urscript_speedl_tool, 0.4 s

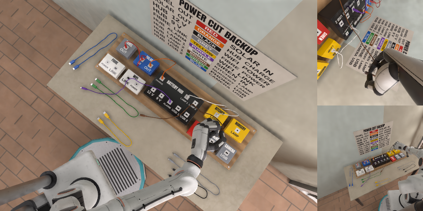R 279 965 40, 91 28 30, -33 6 94, 0, tips 25 54 155, 27 79 157, 10 64 89, -15 61 79, -32 60 72. Base. Camera 1277, 0 99 15, 100 0 0

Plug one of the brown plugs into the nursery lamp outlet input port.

speedl(in_tool([0.004, -0.002, 0.007, 0.01, 0.00, 0.00]), a=5)
rq_move(255)
set_thumb([-0.002, -0.007, 0.003])
set_index([-0.003, 0.005, 0.003])
set_middle([0.000, 0.000, 0.000])
set_ring([0.000, 0.000, 0.000])
set_little([0.000, 0.000, 0.000])
set_base([0.000, 0.000, 0.000])
